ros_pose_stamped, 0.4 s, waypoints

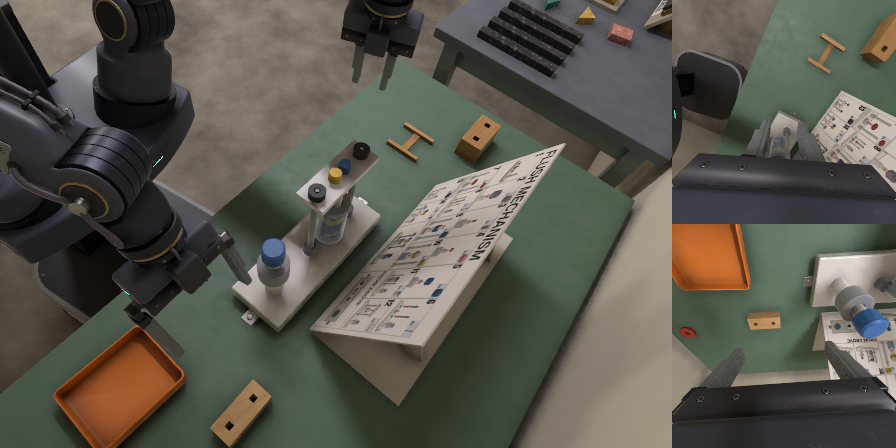R 530 -179 202, 43 -5 -90, 12 99 0, 110. L 521 266 257, 0 1 -100, 97 25 0, 36. Base. Camera 714 -297 758, -17 49 -86, 86 50 11
right_pose: {position: {x: 0.5300, y: -0.1793, z: 0.2018}, orientation: {x: 0.058, y: 0.973, z: -0.011, w: 0.224}}
right_gripper: {position: 0.1100}
left_pose: {position: {x: 0.5210, y: 0.2662, z: 0.2568}, orientation: {x: -0.611, y: -0.792, z: -0.001, w: 0.003}}
left_gripper: {position: 0.0360}
base: {forward: 0.0000, left: 0.0000, turn_left: 0.000}

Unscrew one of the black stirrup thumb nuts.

right_pose: {position: {x: 0.5532, y: -0.2272, z: 0.1843}, orientation: {x: 0.072, y: 0.953, z: -0.022, w: 0.295}}
left_pose: {position: {x: 0.5441, y: 0.2103, z: 0.2717}, orientation: {x: -0.857, y: -0.515, z: 0.000, w: 0.002}}
base: {forward: 0.0001, left: 0.0005, turn_left: 0.000}
